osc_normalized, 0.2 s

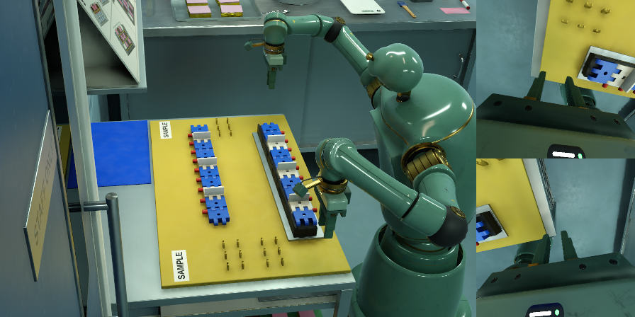R 517 -340 117, 1 1 -100, 10 -99 -1, 22. L 453 432 120, 0 1 -100, 11 -99 -1, 38. Base. Camera 754 1571 1083, -6 -83 -56, -100 5 4

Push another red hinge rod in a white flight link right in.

done
